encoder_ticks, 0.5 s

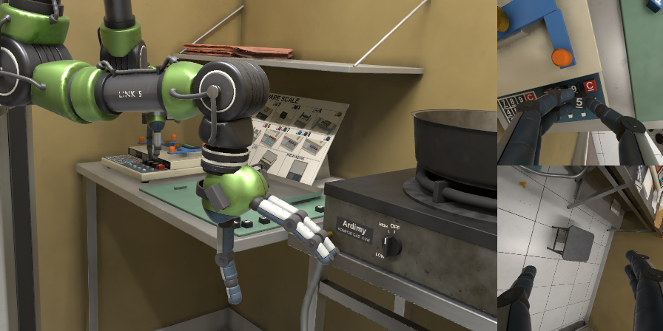R joints 35 -21 117 0 -100 0, 334 -397 150, 48 -34 -81, 66 -47 59, 126, tips 0 -75 146, 12 74 147, -12 74 147. L joints 79 15 70 11 -112 23, 175 667 85, -2 19 -98, 17 -97 -19, 15, tips 0 16 145, 12 -17 146, -12 -17 146. Torso joints 843. Base. Camera 185 -1006 423, 17 96 -21, 99 -16 5
2452,1808,3375,2051,909,2045,126,0,-75,146,12,74,147,-12,74,147,2944,2221,2850,2177,772,2305,15,0,16,145,12,-17,146,-12,-17,146,843,0,0,2048

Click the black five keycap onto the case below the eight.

2452,1810,3373,2050,909,2045,126,0,-75,146,12,74,147,-12,74,147,3025,2307,2692,2264,816,2441,1,0,9,142,12,-12,144,-12,-12,144,843,0,0,2048
